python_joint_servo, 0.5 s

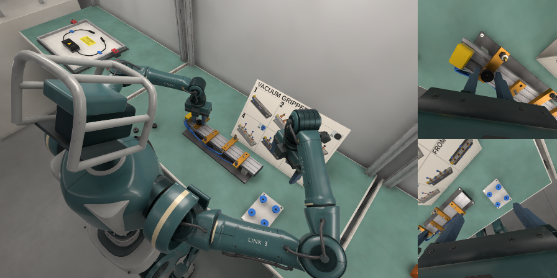R joints 119 71 -95 109 -74 107 -107, 386 -350 277, 0 0 -100, -55 -83 0, 110. L joints 91 25 -97 89 -89 83 81, 488 81 96, 0 -1 -100, 30 -95 1, 34. Torso joints 420. Base. Camera -68 -392 923, 48 36 -80, 60 -80 0
right.servo_j([2.069, 1.247, -1.664, 1.903, -1.294, 1.873, -1.866])
right.gripper.move(0.110)
left.servo_j([1.593, 0.434, -1.697, 1.555, -1.546, 1.449, 1.420])
left.gripper.move(0.034)
torso.move(0.420)
base.move(0.000, 0.000, 0.000)

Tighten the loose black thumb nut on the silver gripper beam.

left.servo_j([1.597, 0.432, -1.701, 1.554, -1.544, 1.450, 2.570])
